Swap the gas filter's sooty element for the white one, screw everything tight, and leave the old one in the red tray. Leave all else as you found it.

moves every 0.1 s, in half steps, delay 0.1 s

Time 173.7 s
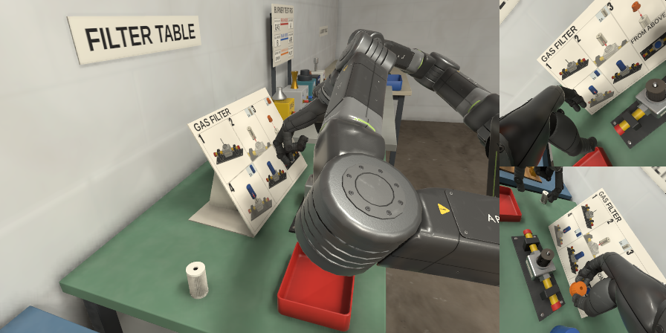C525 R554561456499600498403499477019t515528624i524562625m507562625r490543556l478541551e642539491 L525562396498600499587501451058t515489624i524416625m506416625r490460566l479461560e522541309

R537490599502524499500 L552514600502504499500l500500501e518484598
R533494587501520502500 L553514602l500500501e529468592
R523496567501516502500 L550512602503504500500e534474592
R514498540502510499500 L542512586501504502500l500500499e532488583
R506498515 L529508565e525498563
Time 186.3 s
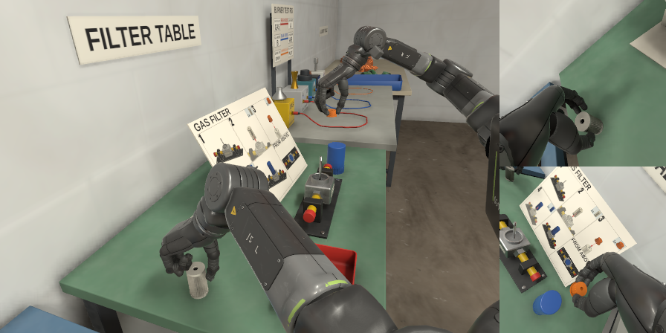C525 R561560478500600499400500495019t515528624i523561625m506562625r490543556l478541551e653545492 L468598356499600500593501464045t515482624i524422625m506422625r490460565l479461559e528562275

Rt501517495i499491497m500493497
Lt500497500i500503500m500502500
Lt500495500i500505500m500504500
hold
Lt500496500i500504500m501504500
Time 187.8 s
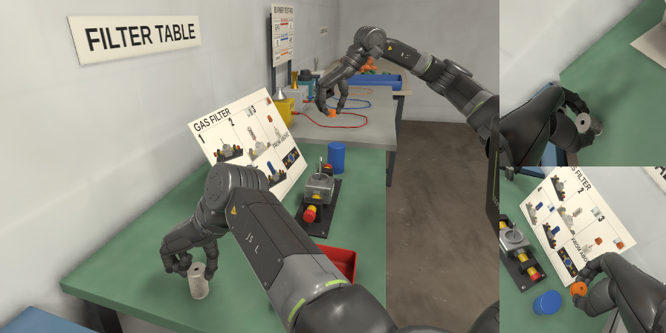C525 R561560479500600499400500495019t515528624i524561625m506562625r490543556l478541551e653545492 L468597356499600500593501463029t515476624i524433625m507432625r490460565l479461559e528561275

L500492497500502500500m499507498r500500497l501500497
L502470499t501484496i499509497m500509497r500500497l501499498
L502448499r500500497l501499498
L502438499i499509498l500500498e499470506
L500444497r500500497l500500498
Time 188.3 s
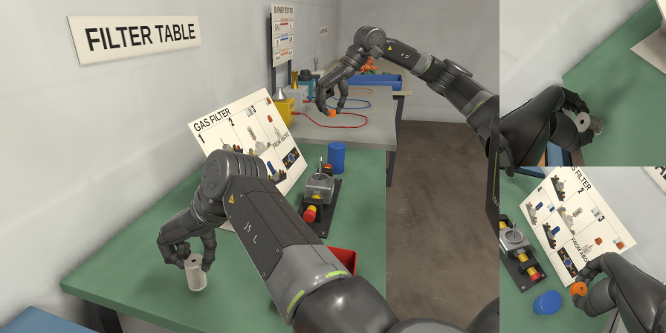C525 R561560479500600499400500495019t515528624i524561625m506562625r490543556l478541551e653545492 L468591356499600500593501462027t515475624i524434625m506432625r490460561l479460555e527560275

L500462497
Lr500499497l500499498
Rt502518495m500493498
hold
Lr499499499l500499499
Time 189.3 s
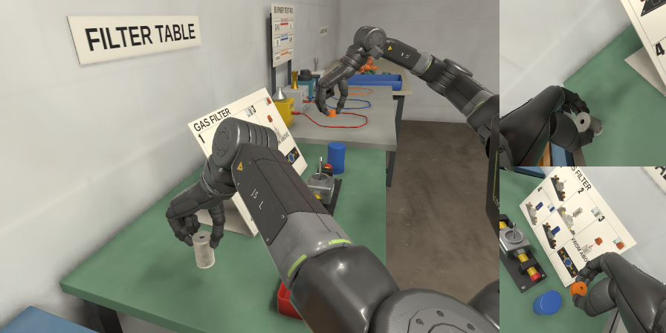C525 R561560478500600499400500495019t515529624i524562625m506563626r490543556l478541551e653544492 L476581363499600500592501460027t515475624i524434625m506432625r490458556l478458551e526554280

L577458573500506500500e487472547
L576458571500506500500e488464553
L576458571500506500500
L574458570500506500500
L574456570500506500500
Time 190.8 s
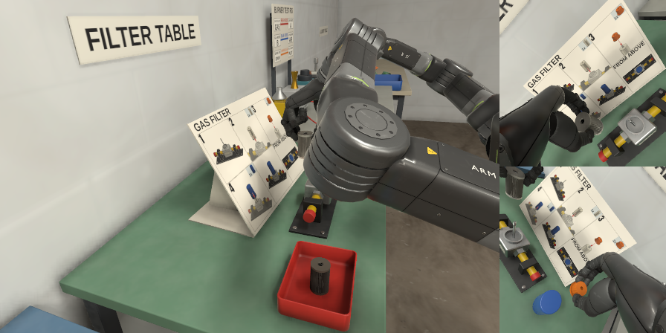C525 R561560479500600499400500495019t515529624i524562625m506563626r490543556l478541551e653544492 L530556418499600500585501448027t516475624i524434625m506432625r490458556l478458551e528532329

L550518546
L544514537
Rt503517495i498490497m500492496 L532510524
hold
hold
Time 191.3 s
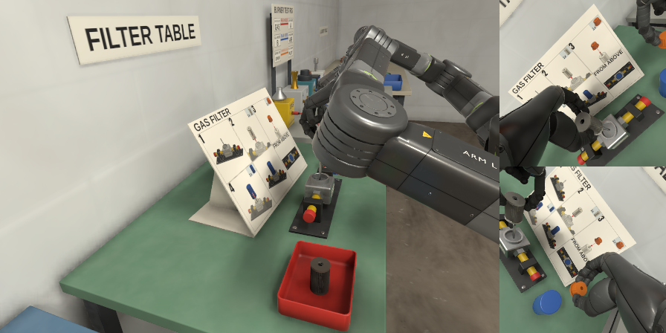C525 R562560479500600499400500495019t516529624i524562625m506562625r490543556l478541551e653545492 L541560429499600500585501448027t516475624i524434625m506432625r490458556l478458551e533531341

hold
L500498497
L502500499
L502504499
L502510499
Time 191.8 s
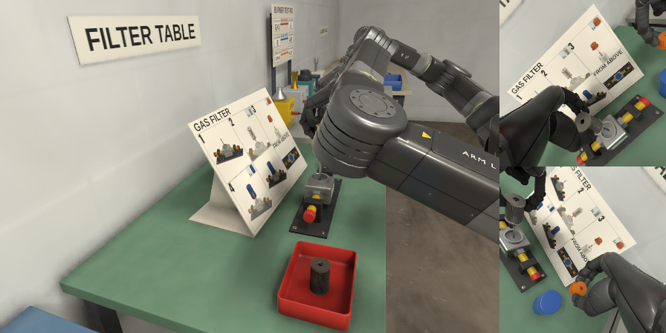C525 R561560479500600499400500495019t516529624i524562625m506562625r490543556l478541551e653545492 L541561429499600500585501448027t516475624i524434625m506432625r490458556l478458551e533531342

L503514498
L503516498
L502514496
L500514497
Rt500517495
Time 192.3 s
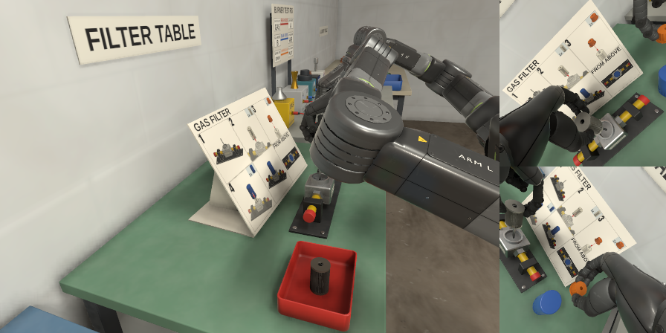C525 R561560479500600499400500495019t516529624i524562625m506562625r490543556l478541551e653545492 L541565429499600500585501448027t516475624i524434625m506432625r490458556l478458551e532533342

hold
hold
hold
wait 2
L502496496
hold
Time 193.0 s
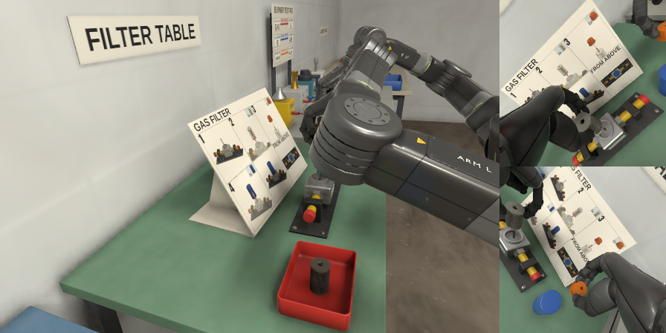C525 R561560479500600499400500495019t515529624i523562625m506562625r490543556l478541551e653545492 L541565429499600500585501448027t516475624i524434625m506432625r490458556l478458551e532534342

hold
hold
L499518496
L499538496
L499556496
L500556497
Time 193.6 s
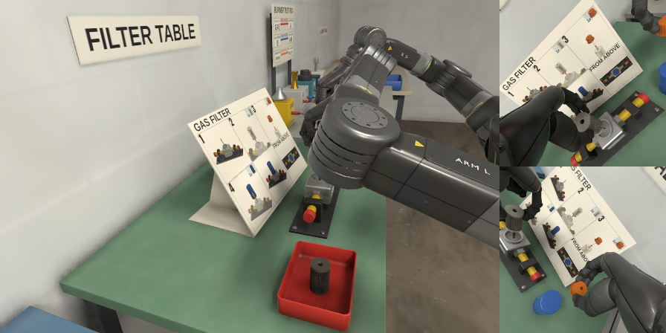C525 R562560479500600499400500495019t515529624i523562625m506562625r490543556l478541551e653545492 L541569429499600500585501448027t516475624i524434625m506432625r490458556l478458551e531536342

L502548499
L504532499t500484496m500507498r500499500e500508503
L503514498e501500502
hold
L500500497
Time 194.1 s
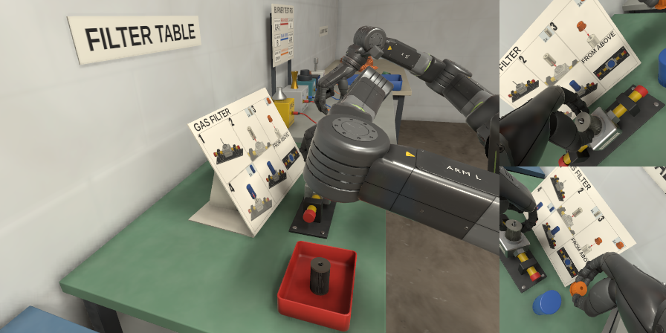C525 R561560479500600499400500495019t515529624i523562625m506562625r490543556l478541551e653544492 L541579429499600500585501448027t515475624i524434625m507432625r490457556l478458551e529540342

hold
hold
L502498496t501492499i499504499m500504499
L502498496500498500500t500499500i500500501m500501500
Lt500501500i500499500m500499500
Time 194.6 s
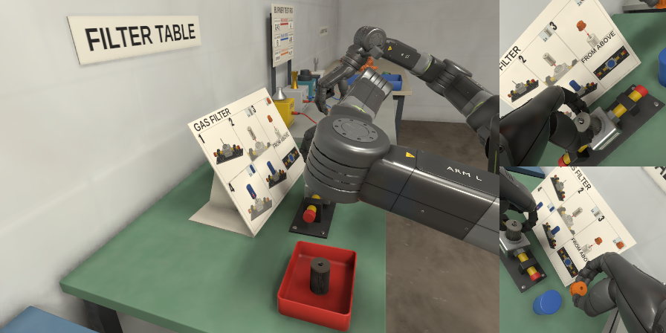C525 R561560479500600499400500495019t515529624i523562625m506562625r490543556l478541551e653544492 L541580429499600500585501448028t514475624i524434625m507432625r490457556l478458551e529540342

L500494497500498500500t500501500i500499500m500498500
L500474497t500502499i500498499m500498499
R501498494 L500448493t500503500i500497500m500497500
R496498478500498500500 L491426474t500508500i500490500m500492500r500502503l500501503
R489500457500496500500 L480422451500498500500t500513500i500485500m500487500r500503504
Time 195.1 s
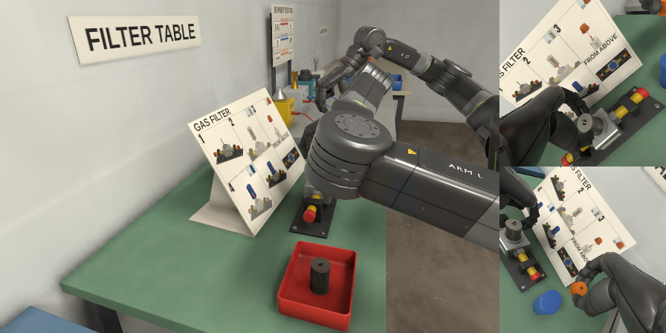C525 R561560479500600499400500495019t515529624i523562625m506562625r490543556l478541551e653544492 L541575429499600500586501449033t514478624i524431625m507429625r490457556l478458551e530538342

R476500431501492502500 L463440421r500500505l501502506
R468500414501490502500 L453466401500498500500t501506500r500501503l501501504e475490407
R467502403500488500500 L448482390500498500500l500500503
R471504401500488500500 L450484393500496500500r500500502l500500502
R469506402500488500500 L451486397r500500502
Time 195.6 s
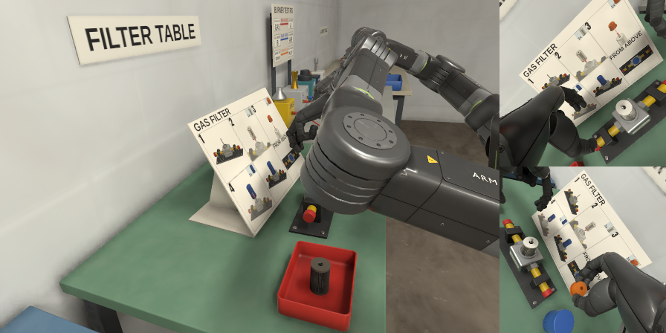C525 R555561462500600499401499488019t515529624i523562625m506562625r490543556l478541551e645540492 L531563409499600501587501450059t515490624i524416625m507416625r490459562l478460557e526534322

R469506404500490500500e445472488 L451484400498496501500
R469506404498490501500e444468484 L451486397r500500502l501500501
R473510407498490501500m500493498e444470481 L452488392r500500502
R478516417500492500500 L454486391500498500500r500500502
R482524434500494500500 L453486393500496500500l500501501
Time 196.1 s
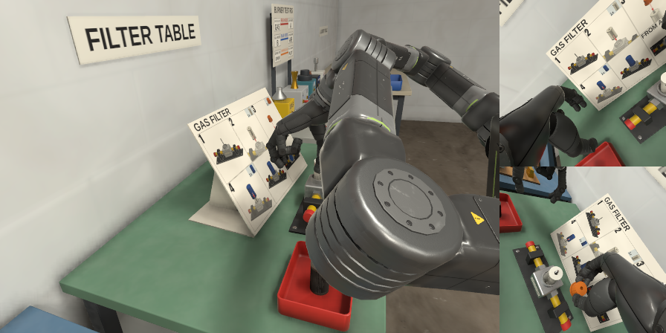C525 R548563438500600499402499479019t515529624i523562625m506562625r490543556l478541551e631533488 L519560383498600500588501452060t515490624i524416625m507416625r490459564l479460559e524538296

R485526454 L453486396e527514404
R490524468 L453486401499496498500e530516412
R494514482 L462486416
L473490438
R501500502 L486494466498500501500
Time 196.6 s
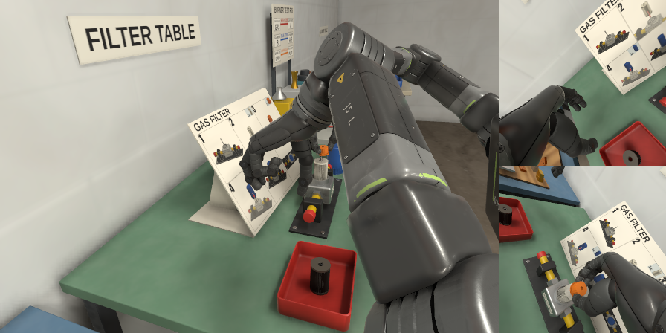C525 R544569426500600499403500476019t515529624i523562625m506563626r490543556l478541551e623532486 L507557358499600500589501455060t515490624i524416625m507416625r490460566l479461560e531543273

L496496488
hold
hold
hold
hold
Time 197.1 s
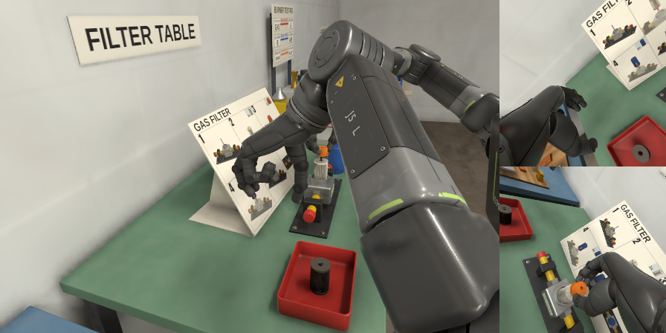C525 R544569427500600499403499476019t515529624i523562625m506563626r490543556l478541551e623532486 L505556353499600500589501455060t515490624i524416625m507416625r490460566l479461560e532545270

hold
R503498500 L504498502
hold
hold
R503498500
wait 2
R500502500
R498508501
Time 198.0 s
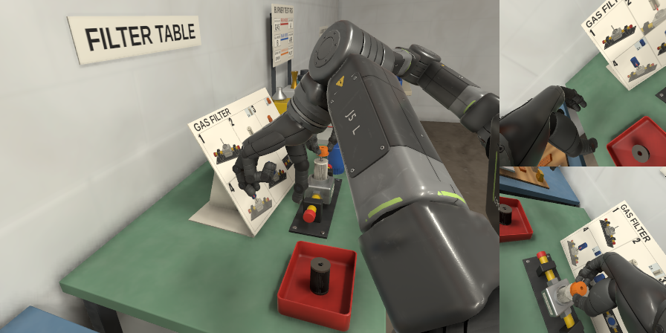C525 R544570427500600499403499476019t515529624i523562625m506563626r490543556l478541551e623532486 L505556354499600500589501455060t515490624i524416625m507416625r490460566l479461560e532544270

R498512501
R498512501
R500510500
R502510499
hold
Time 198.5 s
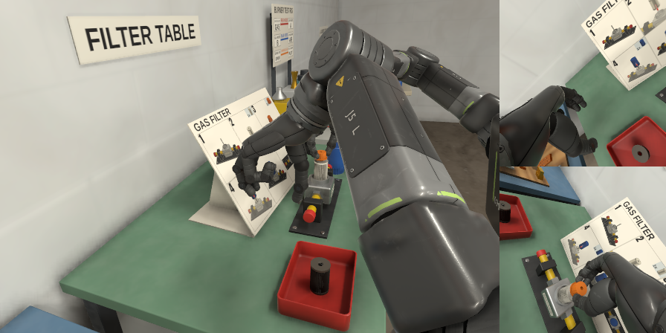C525 R543573427500600499403500476019t515529624i523562625m506563626r490543556l478541551e623533486 L505556354499600500589501455060t515490624i524416625m507416625r490460566l479461560e532544270

hold
hold
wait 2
R503500500500520500500
R503500500500542500500
R503502500500570500500t503517495m500492497e477456472
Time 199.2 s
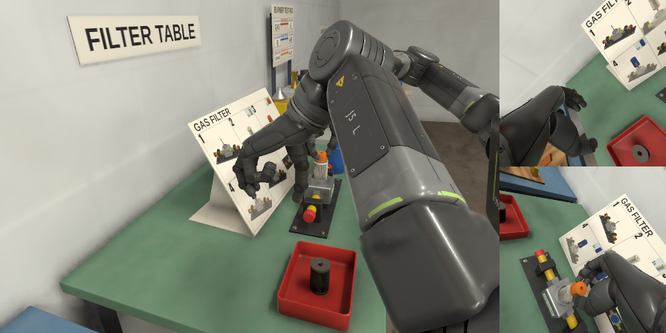C525 R543573427499600499401499484019t515529624i523562625m506563626r490543556l478541551e622533486 L505556354499600500589501455060t515490624i524416625m507416625r490460566l479461560e532544270

R503502500500594500500
R503502500502608499500
R502502499502612499500e430438430
R502502499502614499500
R502502499500612500500
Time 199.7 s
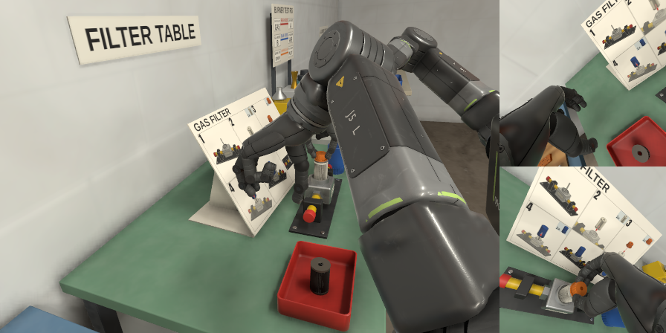C525 R542573426499600499429499571019t515528624i523562625m506562625r490543556l478541551e609517471 L505556354499600500589501455060t515490624i524416625m507416625r490460566l479461560e532545270

R502502499500612500500e433458413
R504502499500614497500e448446400
R503500498502614499500e455452399
R503500498500614500500
R502500499500612500500e452506443
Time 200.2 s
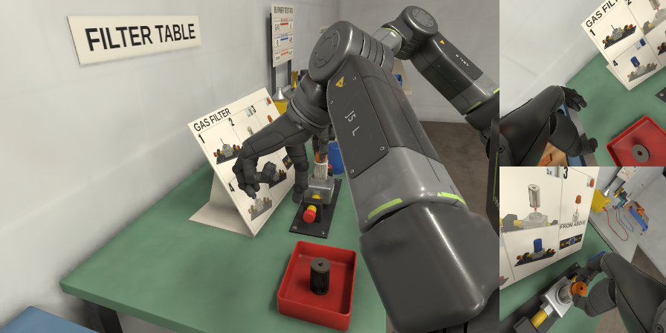C525 R540573426499600501510499599019t515529624i524562625m506563625r490543556l478541551e598508453 L505556353499600500589501455060t515490624i524416625m507416625r490460566l479461560e532545270

R502500499499614498500
R502500499500614500500
R502500499498614501500
R502502499498612501500
R502502499498612501500
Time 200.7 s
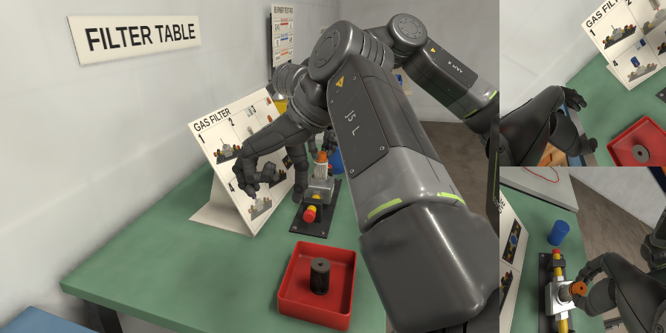C525 R539573427500600502588499547019t515529624i524562625m507563626r490543556l478541551e588512444 L505556353499600500589501455060t515490624i524416625m507416625r490460566l479461560e532544270

R502502499498614501500
R500502500498614501500e509524547 L501498502
R500502500498614501500
R500502500498614501500e538512564
R500502500498614501500e554514575
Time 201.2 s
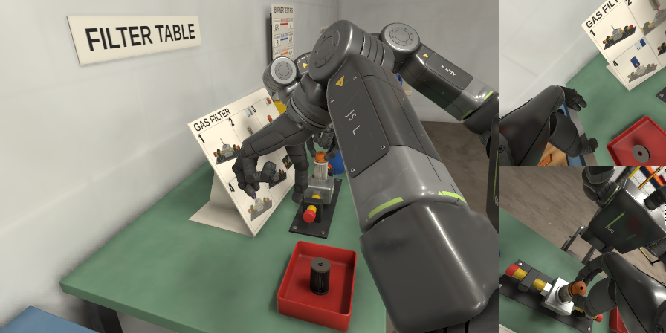C525 R539573429501600501588500452019t516529624i524562625m507562625r490543556l478541551e589517452 L505556354499600500589501455060t515490624i524416625m507416625r490460566l479461560e532544270

R500502500498614501500e564518582
R500502500498614501500e575516581
R500502500498614501500
R500502500500612503500e590498556 L503498500
R500502500500616503500e592500550
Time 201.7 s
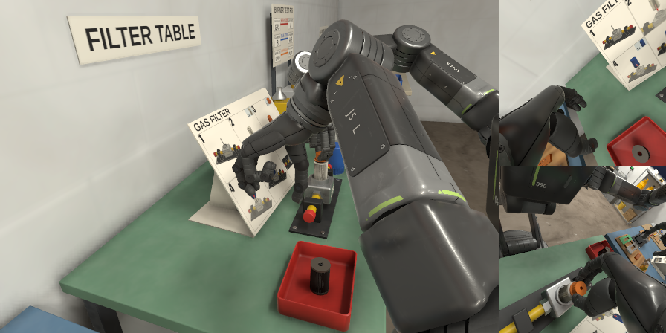C525 R542573430502600500499500400019t516528624i524562625m507562625r490543556l478541551e610518473 L505556354499600500589501455060t515490624i524416625m507416625r490460566l479461560e532544270

R501502502498612501500e586498537
R500502500498608501500e574474511
R500500500500574503500
R502500499500534503500
hold
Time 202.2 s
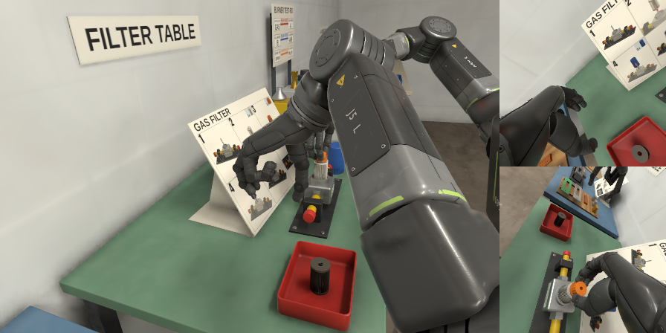C525 R543573429500600499434500425019t516528624i523562625m507562625r490543556l478541551e625514476 L505556354499600500589501455060t515490624i524416625m507416625r490460566l479461560e532544271

hold
hold
Rt501511497i499495498m500496498
R503502500500498500500t500502500i500499500m500499500e496512508
R501502502500492500500t500499500i500501500m500501500e495520513
R501502502500486500500t500499500i500502500m500502500e489526515
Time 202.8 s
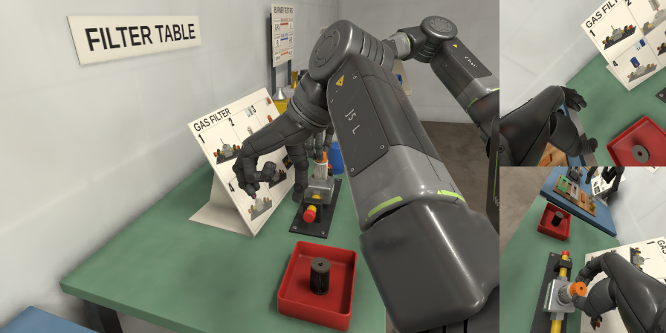C525 R543573428500600499433499425020t516527624i524562625m507562625r490543556l478541551e626514477 L505556354499600500589501455060t515490624i524416625m507416625r490460566l479461560e532544271

R501502502500468500500t500498500i500502500m500503500
R503500500500444500500t500498500i500502500
R503500500500416500500t500493500i500509500m500510501r500498502l500499501
R502498499500396500500t499494500i500512500m500510500r500499503l500499503
R502498499500388500500t499496500i500508500m500507500r500498507l501498507
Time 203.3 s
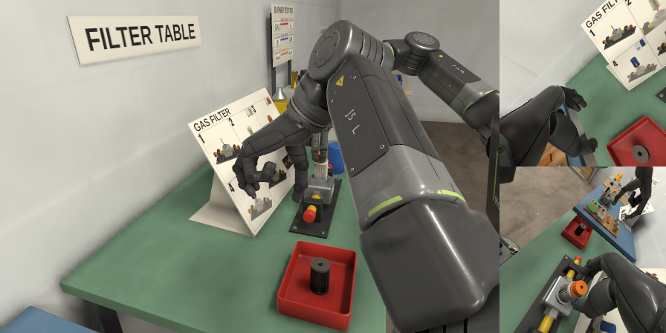C525 R542574430501600499474500403032t516522624i524569625m506569626r490542557l478541551e618523480 L505556354499600500589501455060t515490624i524416625m507416625r490460566l479461560e532544270

R503496498500384500500i500502500
R503496498500384500500r500499503l500500503e407510441
R500496497500384500500r500500502l500500502
R500496497500384500500r500500502l500500502
R502498499502384499500e432496428
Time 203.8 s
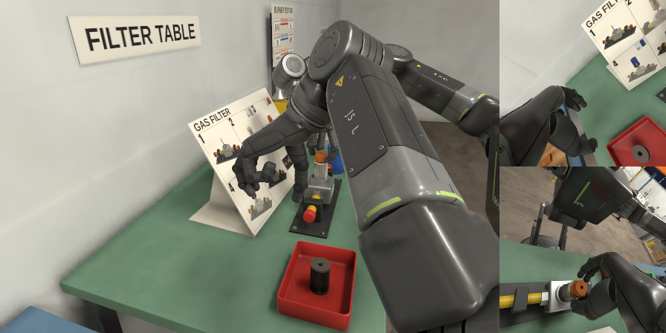C525 R540574430500600500568500427039t515520624i524574625m506574625r490540563l478539558e595529469 L505556354499600500589501455060t515490624i524416625m507416625r490460566l479461560e532544270

R503498500502392499500r500500502e458448414
R503496500503402500500e480416404
R503494500503402500500e494420409
R503494500501394502500r500500501e498444432
R503496500500386500500
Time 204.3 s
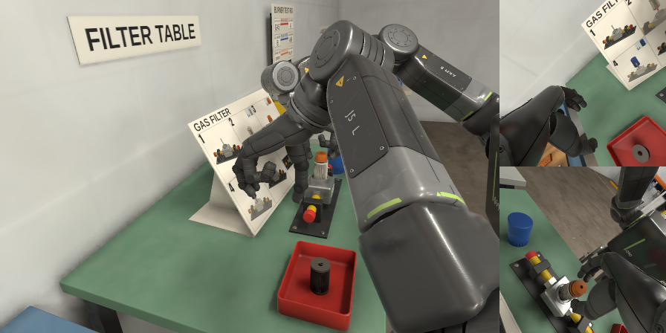C525 R538574428500600501600500510039t515520624i524574625m506574625r490540565l479539559e586517449 L505556353499600500589501455060t515490624i524416625m507416625r490460566l479461560e532544270

R504500502500384500500
R504500502500386500500e521480505
R503498500500384500500
R502496499500384500500
R502496499500384500500e545486542
